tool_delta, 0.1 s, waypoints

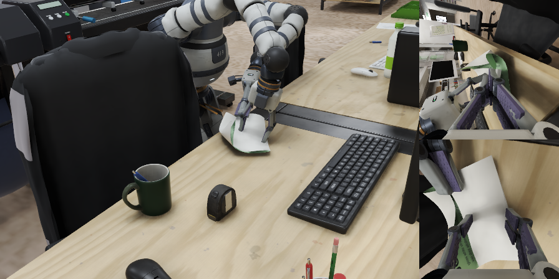R 109 566 1129, -24 97 10, 89 26 -37, 66. L 80 541 1215, -33 45 -83, 16 89 43, 0. Camera 594, -2 46 89, 100 4 0

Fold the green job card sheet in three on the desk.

R501500504501501500499 L495516515500500500500
